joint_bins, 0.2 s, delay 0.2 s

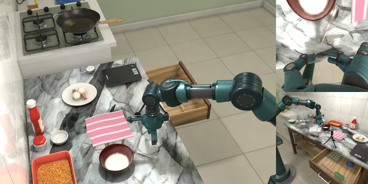R joints 32 45 66 0 69 69, 610 -373 945, 0 0 -100, -20 -98 0, 32, tips 0 -27 129, 35 103 129, 12 23 131, -12 23 131, -35 103 129. Camera 942 623 2106, -20 -73 -65, -96 29 -3

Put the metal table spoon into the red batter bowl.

129 138 123 126 124 149 62 128 128 128 128 128 128 128 128 128 128 128 128 128 128 128
